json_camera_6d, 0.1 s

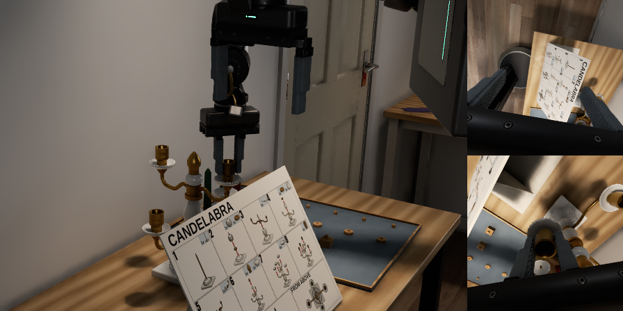R -11 24 1369, -3 95 31, -94 7 -33, 29. L 32 -77 891, -3 95 30, -83 -19 52, 110. Camera 1507, 3 -95 -31
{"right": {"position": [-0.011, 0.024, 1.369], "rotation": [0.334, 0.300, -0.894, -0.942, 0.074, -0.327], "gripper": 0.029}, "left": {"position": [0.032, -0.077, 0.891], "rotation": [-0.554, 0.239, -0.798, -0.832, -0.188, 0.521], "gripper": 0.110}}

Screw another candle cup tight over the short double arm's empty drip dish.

{"right": {"position": [-0.011, 0.024, 1.369], "rotation": [-0.173, 0.299, -0.938, -0.984, -0.083, 0.155], "gripper": 0.018}, "left": {"position": [0.033, -0.077, 0.891], "rotation": [-0.554, 0.238, -0.798, -0.832, -0.189, 0.521], "gripper": 0.110}}
